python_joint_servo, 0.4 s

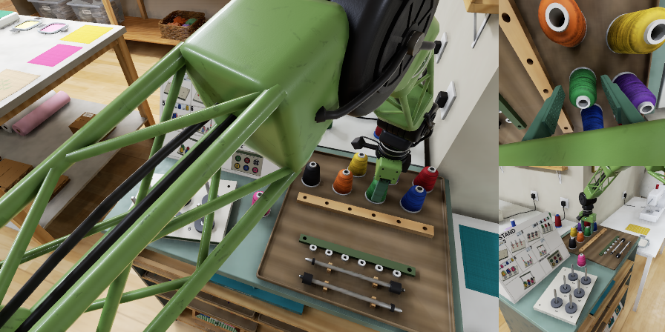R joints 18 69 68 0 44 -113, 1018 -318 41, 0 0 -100, 100 9 0, 64. Torso joints 855. Camera 435 -260 683, 60 34 -73, 44 -90 -6
arm.servo_j([0.319, 1.196, 1.186, -0.006, 0.761, -1.981])
arm.gripper.move(0.064)
torso.move(0.855)

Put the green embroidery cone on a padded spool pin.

arm.servo_j([0.319, 1.198, 1.186, -0.006, 0.756, -1.981])
